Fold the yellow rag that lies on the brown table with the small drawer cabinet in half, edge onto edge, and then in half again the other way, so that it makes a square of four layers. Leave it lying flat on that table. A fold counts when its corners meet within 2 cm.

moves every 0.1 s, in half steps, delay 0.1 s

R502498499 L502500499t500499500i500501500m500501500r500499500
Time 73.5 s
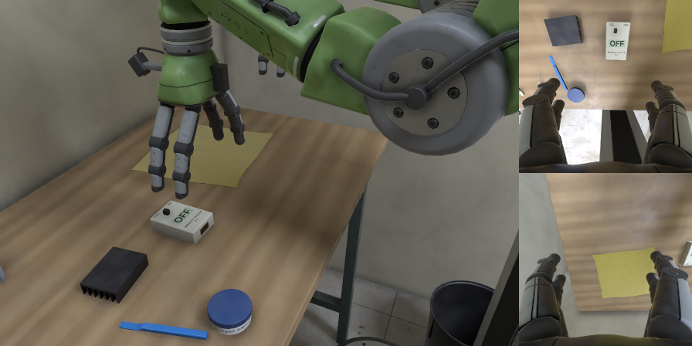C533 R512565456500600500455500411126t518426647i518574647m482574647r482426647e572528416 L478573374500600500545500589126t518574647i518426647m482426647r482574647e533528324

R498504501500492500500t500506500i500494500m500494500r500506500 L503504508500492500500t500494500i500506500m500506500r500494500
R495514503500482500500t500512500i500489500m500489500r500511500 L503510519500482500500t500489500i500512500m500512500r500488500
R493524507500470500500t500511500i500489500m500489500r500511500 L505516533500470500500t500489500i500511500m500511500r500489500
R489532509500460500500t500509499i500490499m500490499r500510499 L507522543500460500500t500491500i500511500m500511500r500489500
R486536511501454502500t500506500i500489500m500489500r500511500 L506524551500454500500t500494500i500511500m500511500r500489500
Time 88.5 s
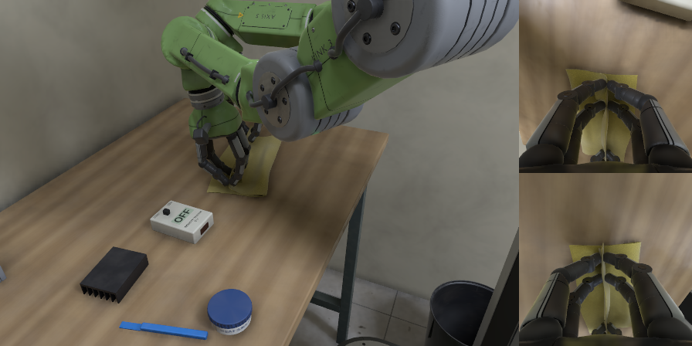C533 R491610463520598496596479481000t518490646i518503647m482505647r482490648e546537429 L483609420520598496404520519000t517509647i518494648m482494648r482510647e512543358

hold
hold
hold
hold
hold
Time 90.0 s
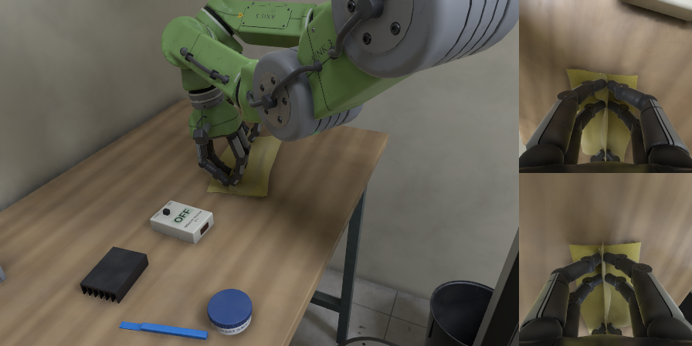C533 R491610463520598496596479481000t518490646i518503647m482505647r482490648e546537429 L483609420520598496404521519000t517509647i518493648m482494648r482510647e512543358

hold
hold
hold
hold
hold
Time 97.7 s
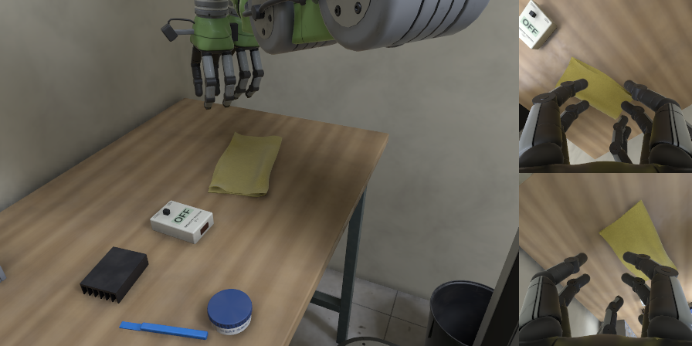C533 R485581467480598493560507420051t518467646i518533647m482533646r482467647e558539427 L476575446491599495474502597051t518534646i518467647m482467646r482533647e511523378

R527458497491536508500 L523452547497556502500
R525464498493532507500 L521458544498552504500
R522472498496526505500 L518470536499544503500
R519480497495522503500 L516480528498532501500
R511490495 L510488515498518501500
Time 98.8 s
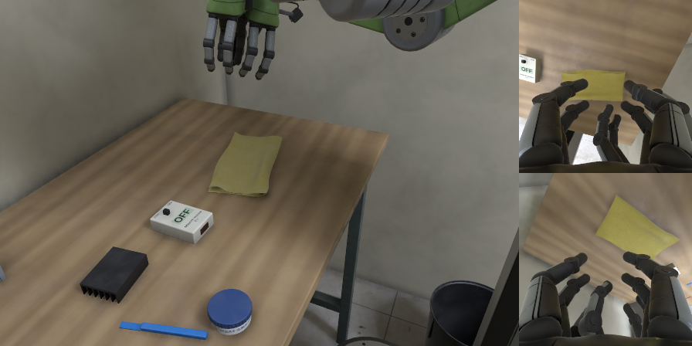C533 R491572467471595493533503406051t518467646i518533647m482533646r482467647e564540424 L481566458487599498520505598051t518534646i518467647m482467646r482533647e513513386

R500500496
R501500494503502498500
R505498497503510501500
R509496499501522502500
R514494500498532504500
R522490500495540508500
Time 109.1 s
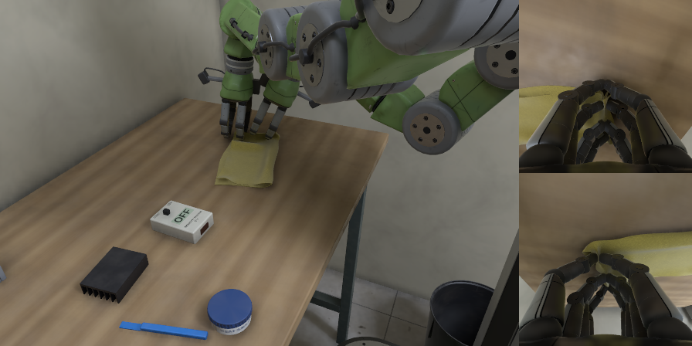C533 R498611467459591504480495402000t518483646i518498645m482506647r482496647e576582415 L482612470487599498519505598000t518503647i518494648m482491646r482508647e512542397

R501480494 L498478494
R501464490502500499500 L499462491503500501500
R500444481504498500500t500519491i500475484m500470481r500531480 L497446481504500500500
R497434469504498500500t500512496i500484492m500478489r500523488 L497438469504500500500
R493436457504500500500t500511496i500486493m500481490r500520489 L492440455504500500500
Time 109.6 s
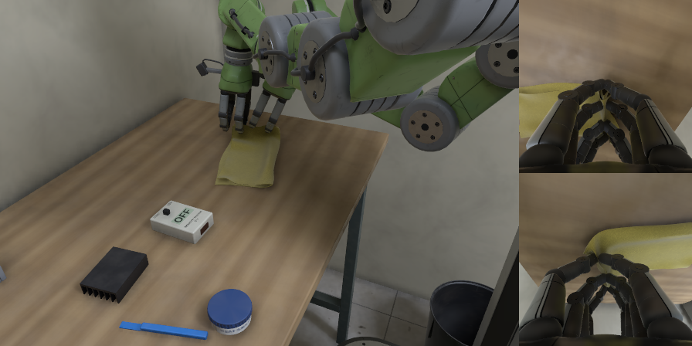C533 R498602464459591505481497402000t518484646i518498645m482506647r482496648e575579415 L482604467488599500519503598000t518503647i518494648m482491646r482507647e512545392

R492450451503500498500t500511496i500487493m500481491r500520490 L491450449
R491464453503500498500 L491466453502500499500
R494480466 L493480464
R497490481m500481490 L496492479
hold
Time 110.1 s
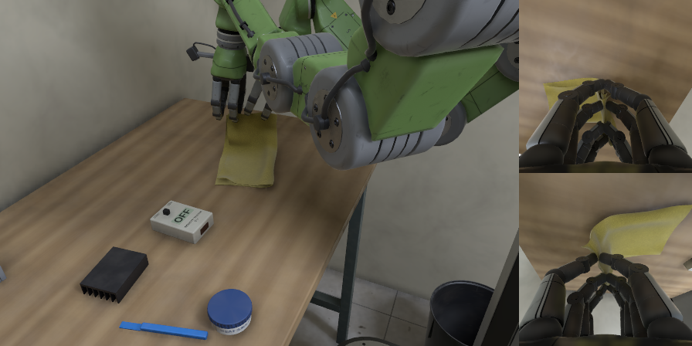C533 R496592454460591508481500402000t518483647i518498645m482506648r482496648e575577414 L480594457488599503520499598000t518503647i518494648m482491646r482507647e512548384

R502500499500500500500
R502500499
hold
hold
hold
hold
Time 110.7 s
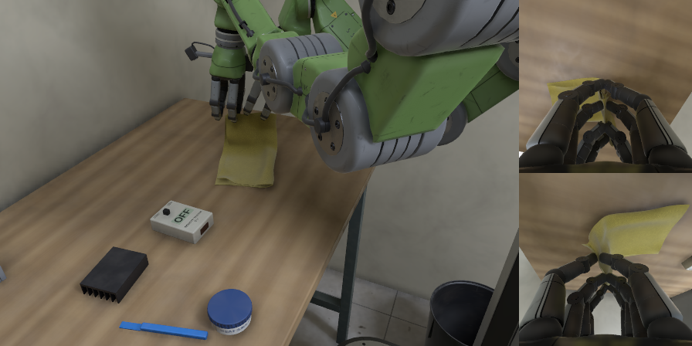C533 R496592454460591507481500402000t518483647i518498645m482506648r482496648e575577414 L480594457488599502519500598000t518503647i518494648m482491646r482507647e512548384

hold
hold
hold
hold
hold
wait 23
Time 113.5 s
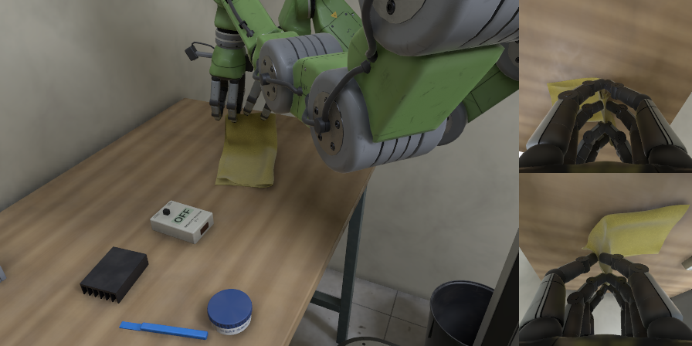C533 R496592454460591507481500402000t518483647i518498646m482506648r482496648e575577414 L480594457488599502519500598000t518503647i518494648m482491646r482507647e512548384

hold
hold
Ri500486492
hold
hold
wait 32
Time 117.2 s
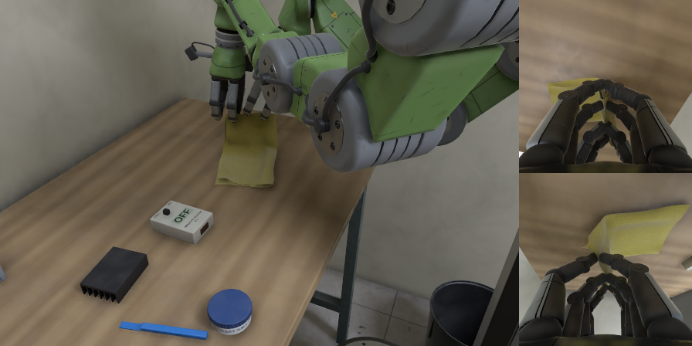C533 R496592454460591507481500402000t518483646i518498646m482506648r482496648e575577414 L480594457488599502519500598000t518503647i518494648m482491646r482507647e512548384

hold
hold
hold
hold
hold
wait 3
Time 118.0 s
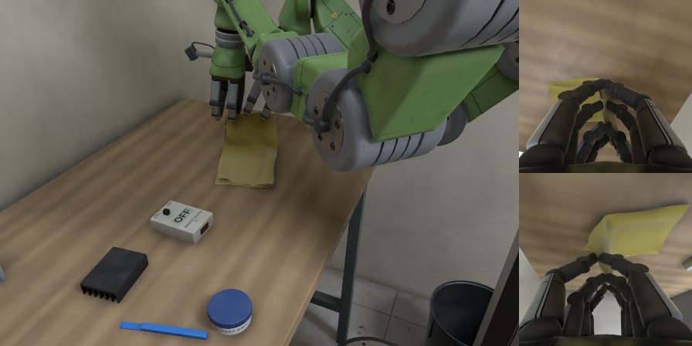C533 R496592454460591507481500402000t518483647i518498646m482506648r482496648e575577414 L480594457488599502519500598000t518503647i518494648m482491646r482507647e512548384

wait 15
R501498494 L501498494
R499498479504498500500 L500498481504498500500
R497500462507498500500 L498498463506498498500
R495502441509496499500 L495504444509498499500
R493506426511496498500 L493508431511496498500
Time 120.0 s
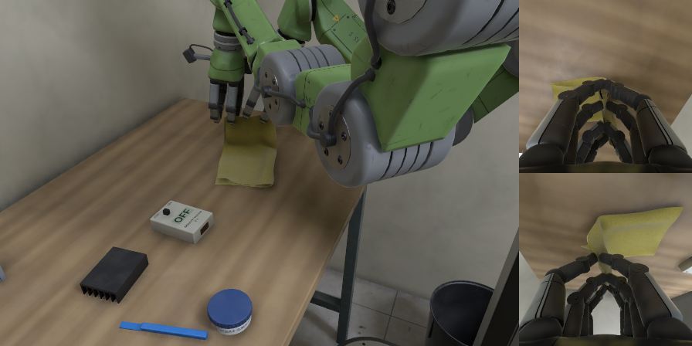C533 R495593447460591510482504402000t518483646i518498646m482506648r482496648e578578412 L479594451488599506518496598000t518503647i518494648m482491646r482507647e513553377

R493518423511496498500 L493518426511496498500
R492530429511496498500 L493528431511494498500
R494544439511494498500 L494542442511494498500
R495552448512494500500 L496550453509496496500
R498548463509496499500 L498546468508498497500
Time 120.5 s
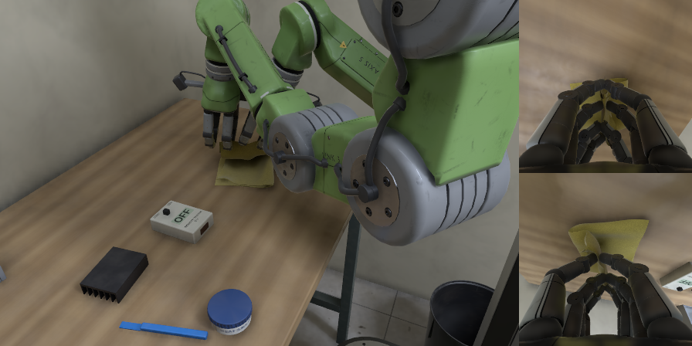C533 R493602431462590519486515402000t518483647i518498646m482506648r482495648e585581412 L477603435490598516514485598000t518503647i518494648m482491646r482507647e516566360

R498538478506498498500t500512495i500485491m500479489r500522488 L500534481506498498500
R501522490503498501500t500515494i500481489m500476487r500526486 L499518491
Rt500517493i500478487m500473485r500529483 L501506497500498500500
Rt500519491i500476484m500470482r500532480
Rt501522490i500473481m500468479r500535477
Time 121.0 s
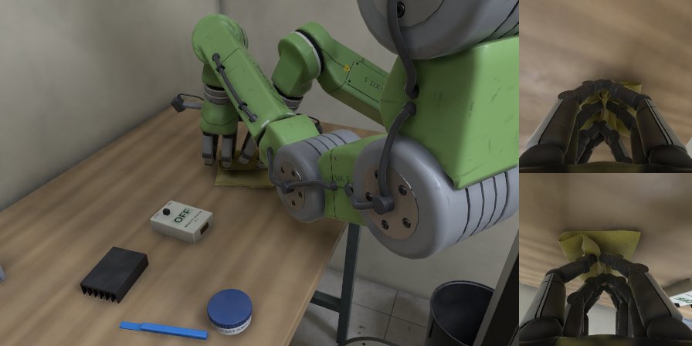C533 R493607428461590521487518402000t518483646i518498645m482505647r482495648e587583412 L477608433490598518513483598000t518503647i518494648m482491646r482507647e517570356

R501500497t501524488i500470478m500465476r500537474
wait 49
R501502497t500522489i500473480m500468478r500535476 L501502497t500476485i500536476m500530482r500469480
R501504497t500514494i500488491m500483489r500519487 L501504497t500490492i500520487m500517491r500483490
R501502494t500501498i500512499m500505497r500496496 L501502494t500509498i500497496m500497499r500504498
R500500493t500495501i500523502m500517500r500484499 L500498493t500515499i500484499m500488501r500514500
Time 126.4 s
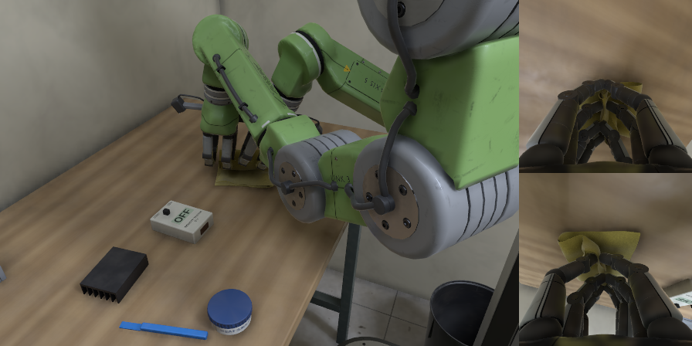C533 R493607428461590521487517402000t518484646i518500645m482505646r482494647e587583412 L477608432490598518513483598000t518505647i518494647m482491646r482508646e517570356

R501498487496500500500t500492501i500524502r500482500 L499498487498500501500t500516500m500486501r500515500
R501498480493500500500t500494501i500516501r500487501 L496498479494500502500t500511501r500512501
R501498473488500500500i500505500 L492500469488500500500m500496500r500505500
R502498470487500501500m500502500r500499500 L491500463484500501500r500501500
R504498469483502504500 L489500462482500502500r500499500
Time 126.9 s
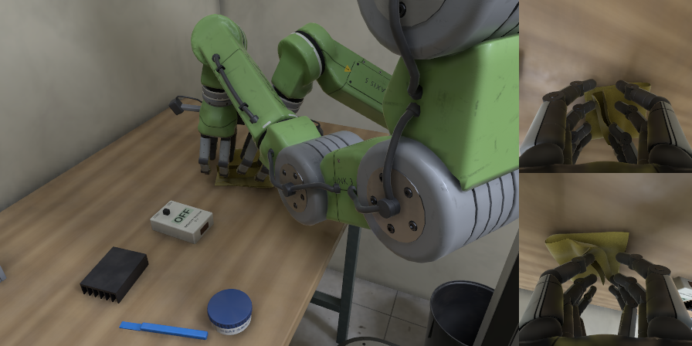C533 R493607423461591515487511401029t518478646i518523646m482521647r482478646e587583412 L475608427490599513513488598028t518522646i518479647m482477646r482523646e517569354

R504500466481500503500 L491498463482500502500
R502500470481500503500 L493500467481500503500
R501502476482500502500 L493502471481502503500
R502508482485500503500 L494508480485502503500
R502510489488500500500 L497510488489500502500
